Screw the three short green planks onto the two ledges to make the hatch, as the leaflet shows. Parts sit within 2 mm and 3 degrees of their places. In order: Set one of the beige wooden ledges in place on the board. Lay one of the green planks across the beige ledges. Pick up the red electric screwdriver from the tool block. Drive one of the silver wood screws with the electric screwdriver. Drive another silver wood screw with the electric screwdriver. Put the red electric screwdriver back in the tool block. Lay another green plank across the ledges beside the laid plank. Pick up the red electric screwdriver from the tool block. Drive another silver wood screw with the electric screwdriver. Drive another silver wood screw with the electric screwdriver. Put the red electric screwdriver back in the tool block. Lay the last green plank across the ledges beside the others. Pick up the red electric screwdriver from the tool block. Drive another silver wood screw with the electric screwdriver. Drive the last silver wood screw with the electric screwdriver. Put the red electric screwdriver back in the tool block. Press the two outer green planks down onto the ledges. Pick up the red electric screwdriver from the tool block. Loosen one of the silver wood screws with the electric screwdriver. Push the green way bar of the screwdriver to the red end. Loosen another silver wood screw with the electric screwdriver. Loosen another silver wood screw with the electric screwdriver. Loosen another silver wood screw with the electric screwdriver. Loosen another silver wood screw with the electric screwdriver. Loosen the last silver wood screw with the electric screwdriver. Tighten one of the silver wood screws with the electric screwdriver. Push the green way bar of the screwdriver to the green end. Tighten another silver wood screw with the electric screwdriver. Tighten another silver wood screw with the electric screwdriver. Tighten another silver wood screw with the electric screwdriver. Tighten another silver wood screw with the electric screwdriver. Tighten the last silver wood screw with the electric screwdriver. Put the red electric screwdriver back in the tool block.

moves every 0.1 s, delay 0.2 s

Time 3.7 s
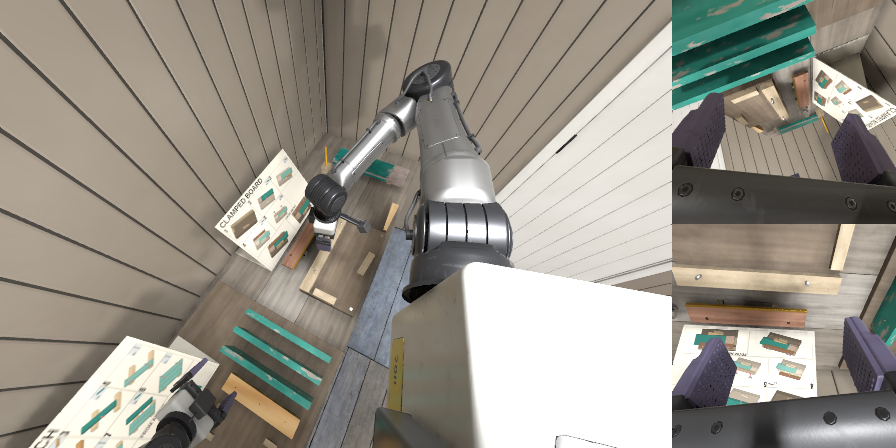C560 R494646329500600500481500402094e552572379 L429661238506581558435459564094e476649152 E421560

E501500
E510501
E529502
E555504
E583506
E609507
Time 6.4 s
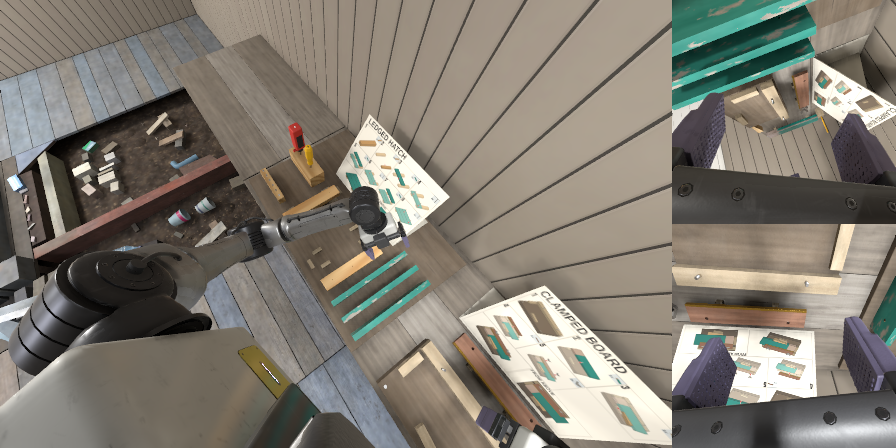C568 R586644196501600500424501564094e601570120 L538658297547581466588459525094e441647299 E541568

R489496546500485495500e496586548 L471478533507494505500
R488495551500484494500e502568562 L469476536508493505500
R485495554499484495500e511542570 L467475538508493506500
R484494554499484495500e516520572 L466474538508493506500
R484494552500484495500e517505569 L467473537508492506500
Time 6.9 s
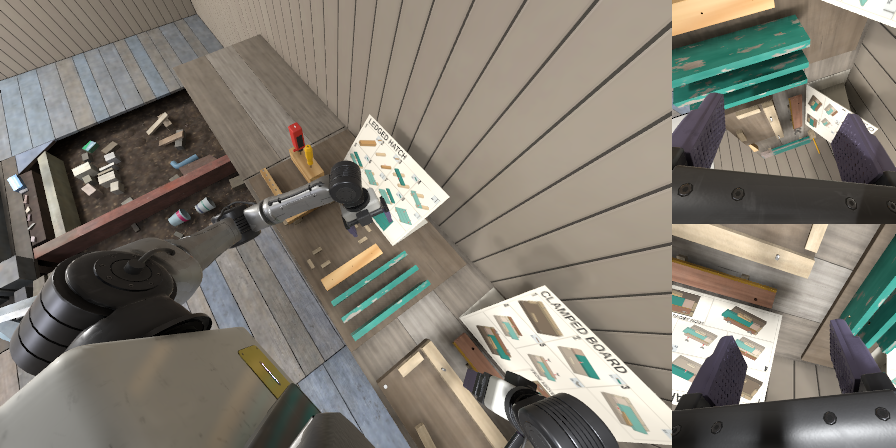C568 R580642219508600501410506543069e598611137 L523647314543589482588463530094e432642307 E541568

R482495551500484495500e516495567 L466474537508492506500e474472526
R480495550500484495500e513488567 L465475537508493506500e470466528
R478494550500485496500e510482566 L465474538508493506500e468461527
R477495549500485496500e507477565 L466474538508492506500e470461523
R476495549500485496500e503472564 L466473538508492506500e474466516
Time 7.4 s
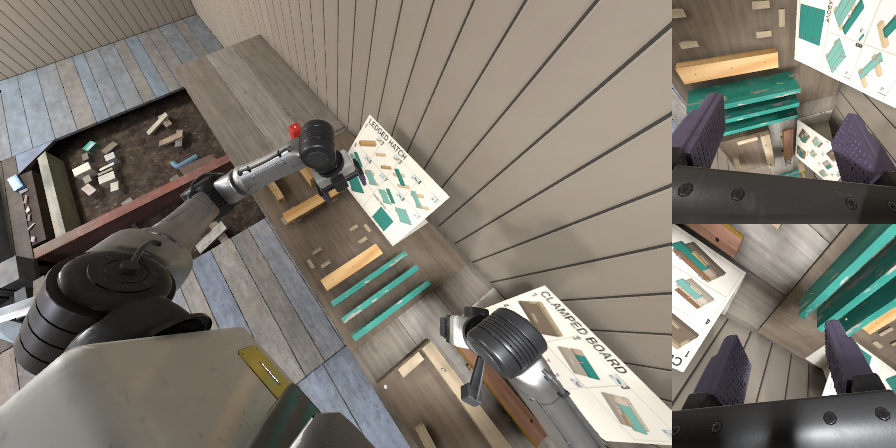C568 R568639250517598504402517512066e607611183 L502631336532595503587469538094e415623323 E541568

R474495548500485496500e498468563 L465473537508493506500e473463514
R473495546500485496500e494465562 L465474537508493506500e472461511
R471495546500486496500e488465559 L465474538508493506500e476466508
R470494545500486496500e480475555 L466474537508493505500
R469494544500486497500e474489548 L467474536508493505500
